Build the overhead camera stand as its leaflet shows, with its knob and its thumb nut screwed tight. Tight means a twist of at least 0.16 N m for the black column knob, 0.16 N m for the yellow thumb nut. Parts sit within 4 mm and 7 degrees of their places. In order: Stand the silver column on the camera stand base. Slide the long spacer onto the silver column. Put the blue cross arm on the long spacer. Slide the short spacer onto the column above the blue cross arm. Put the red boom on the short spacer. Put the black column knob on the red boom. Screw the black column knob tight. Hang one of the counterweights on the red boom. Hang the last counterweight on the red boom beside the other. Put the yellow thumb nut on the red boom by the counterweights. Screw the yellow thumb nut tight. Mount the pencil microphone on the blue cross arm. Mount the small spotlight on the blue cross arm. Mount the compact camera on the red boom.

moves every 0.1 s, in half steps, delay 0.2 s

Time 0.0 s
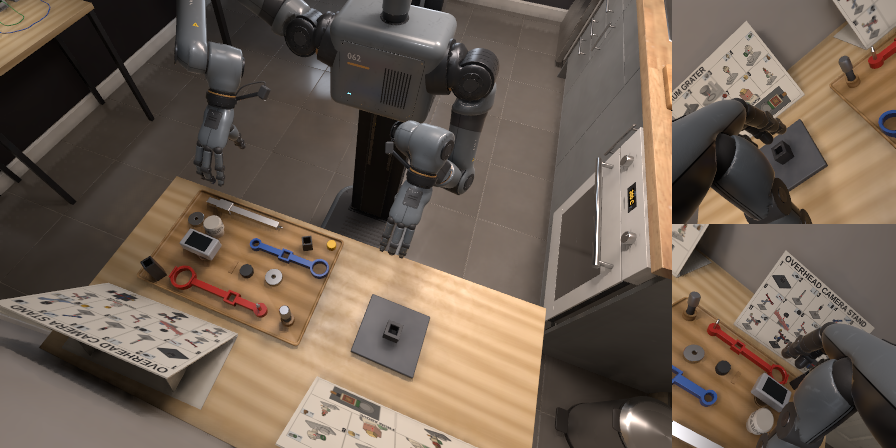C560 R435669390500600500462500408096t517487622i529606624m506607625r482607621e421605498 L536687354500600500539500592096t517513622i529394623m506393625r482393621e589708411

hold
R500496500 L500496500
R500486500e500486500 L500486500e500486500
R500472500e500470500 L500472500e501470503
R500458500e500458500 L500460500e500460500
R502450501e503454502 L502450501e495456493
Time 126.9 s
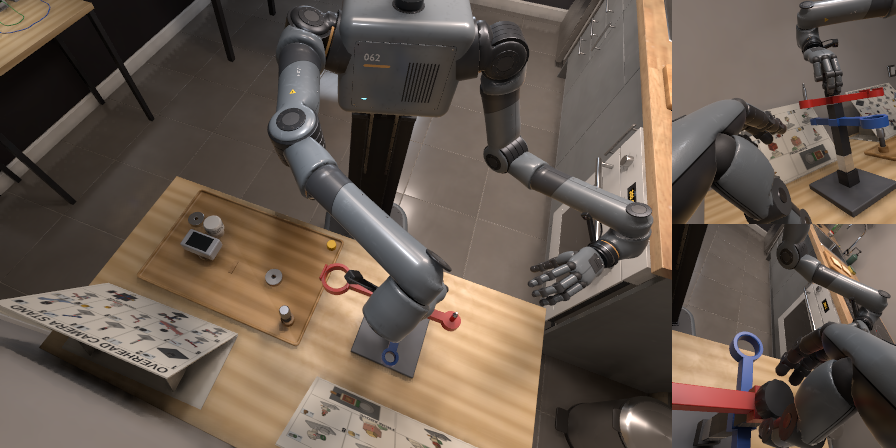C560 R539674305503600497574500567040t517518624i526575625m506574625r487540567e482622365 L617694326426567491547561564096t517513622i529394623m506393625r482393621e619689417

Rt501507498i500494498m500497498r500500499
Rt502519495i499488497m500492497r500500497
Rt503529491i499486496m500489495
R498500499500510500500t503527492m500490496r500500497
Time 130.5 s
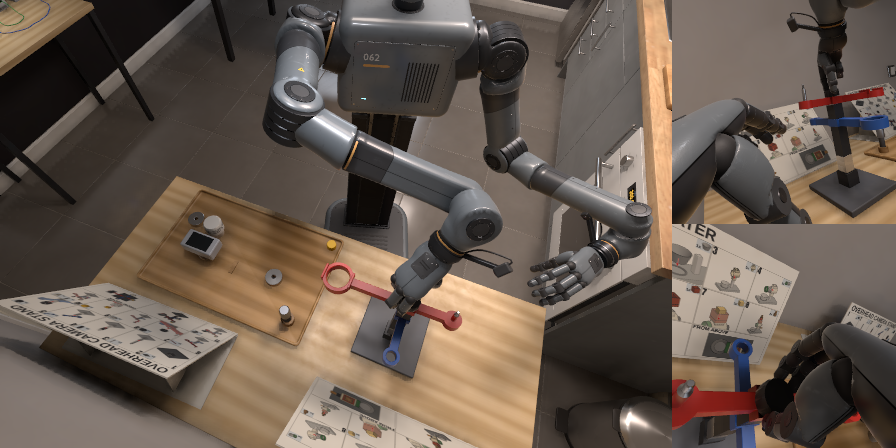C560 R538674306500600500423500437035t517520623i526573625m506569624r486542557e479607366 L617694326426567491547561564096t517513622i529394623m506393625r482393621e619689417

R497500501500410500500t500493500i501507500m500509500r500499503e421484517
R497500501499404502500t500492500i501509500m500513500r500498506
R500500500500404500500t500494500i501506500m500510500r500498507e423492525
R500502500500404500500m500504500r500499506
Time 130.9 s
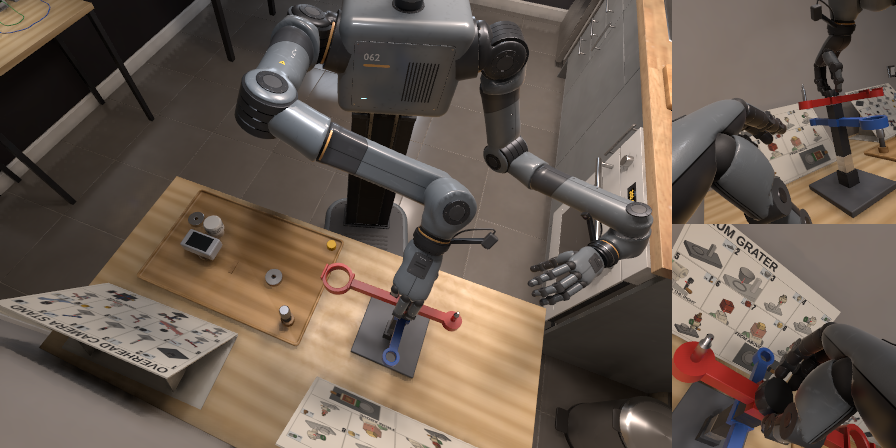C560 R537674306499600500467499406044t517516624i526578625m506576624r487542558e464604369 L617693326426567491547561564096t517513622i529394623m506393625r482393621e619689417

R500502500500404500500r500500504
R498502499500404500500m500499500e455496522
R499500497499410497500e479478516
R499500497499420497500r500500501
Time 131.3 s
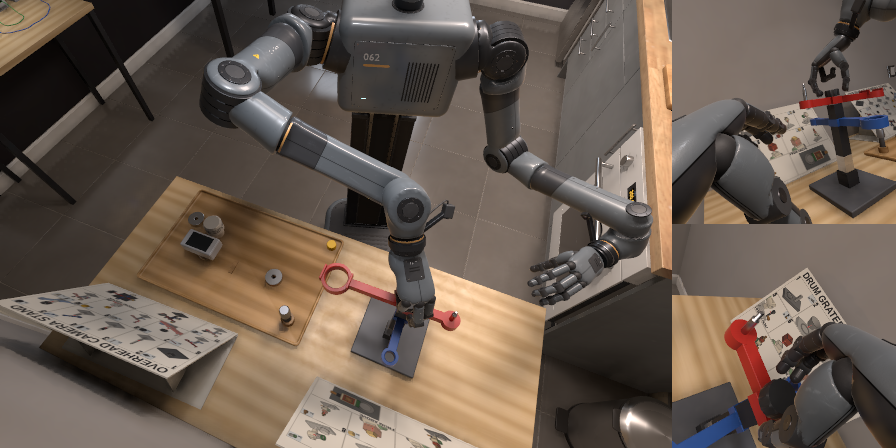C560 R538674306498600498546500411054t517511623i527582625m506582624r487540566e451604374 L617693326426567491547561564096t517513622i529394623m506393625r482393621e619689417

R499498497500430500500t500501500
R502500497500432500500e501536491
R503500499500432500500e500576484
R500500500500428500500e511590481
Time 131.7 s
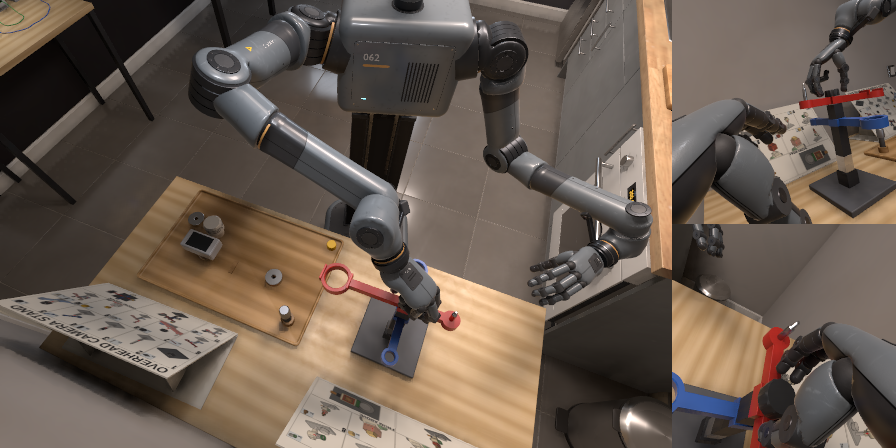C560 R538674305499600497583499444054t517512623i527582625m506582624r487540567e451604375 L617693326426567491547561564096t517513622i529394623m506393625r482393621e619689417

R498500499499420502500
R500502500501408503500
R503500499501404503500
R504502500499404502500
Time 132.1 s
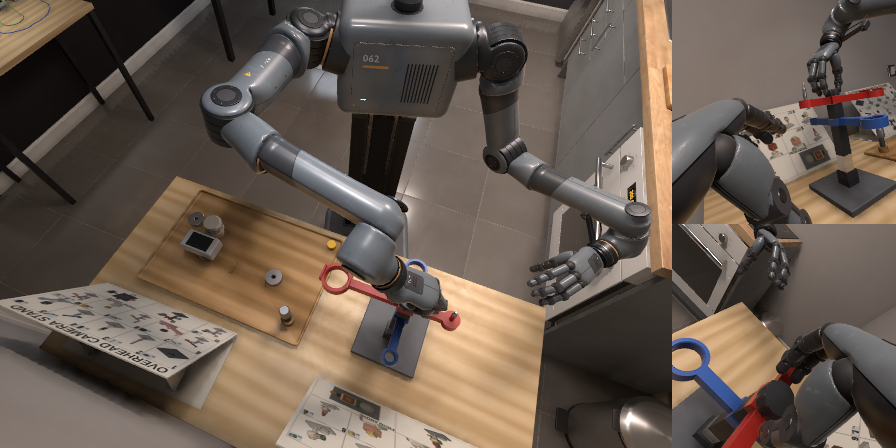C560 R538674305501600497600499507053t517512623i527582625m506582624r487540567e458620370 L617693326426567491547560564096t517513622i529394623m506393625r482393621e619690417

R502502501499418502500
R501500503501438503500t500502500i500499499m500499500e599488488
R499498502500466504500t500507500i499493499m500493500
Rt500512500i499488500m500488500
